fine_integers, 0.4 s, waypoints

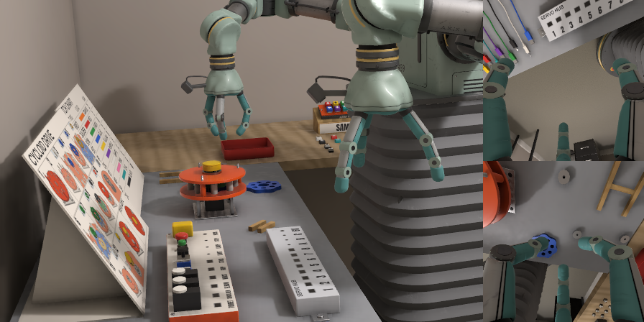R 464 -246 137, 0 -1 -100, -39 -92 1, 49, tips 0 -33 146, 28 17 147, -28 16 147. L 378 508 209, 0 0 -100, 0 -100 0, 142, tips 0 82 147, 71 -41 147, -71 -41 147. Base. Camera 781 1525 494, -19 -95 -23, -98 21 -6
46377,-24643,13714,30718,-6299,30,4913,0,-3283,14622,2818,1653,14666,-2797,1592,14653,37804,50826,20910,31411,18,-18,14210,0,8200,14657,7109,-4104,14653,-7108,-4104,14653,0,0,0

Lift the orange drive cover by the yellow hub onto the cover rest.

50345,-14315,14037,25996,-17575,14,4953,0,-3293,14621,2821,1656,14668,-2818,1610,14657,37852,50894,20855,31410,16,-43,14210,0,8202,14656,7110,-4105,14652,-7110,-4105,14652,19,13,2
